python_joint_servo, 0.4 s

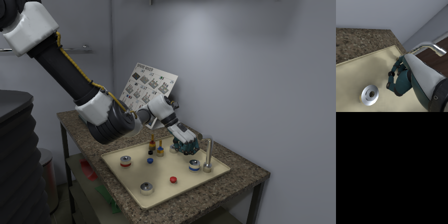R joints 5 34 70 -4 -91 110, 305 -605 26, -2 -6 -100, -46 -88 6, 5, tips 17 32 106, 18 61 108, 7 44 64, -9 41 58, -21 40 52. Torso joints 460. Base. Camera -504 -504 512, 93 -2 -36, -1 -100 5
arm.servo_j([0.085, 0.602, 1.226, -0.066, -1.594, 1.921])
arm.gripper.move(0.005)
arm.move_thumb(0.017, 0.032, 0.106)
arm.move_index(0.018, 0.061, 0.108)
arm.move_middle(0.007, 0.044, 0.064)
arm.move_ring(-0.009, 0.041, 0.058)
arm.move_little(-0.021, 0.040, 0.052)
torso.move(0.460)
base.move(0.000, 0.000, 0.000)

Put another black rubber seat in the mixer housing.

arm.servo_j([-0.022, 0.734, 1.596, 0.045, -1.762, 1.818])
arm.gripper.move(0.000)
arm.move_thumb(0.017, 0.036, 0.104)
arm.move_index(0.019, 0.055, 0.105)
arm.move_middle(0.007, 0.045, 0.063)
arm.move_ring(-0.010, 0.042, 0.056)
arm.move_little(-0.021, 0.042, 0.051)
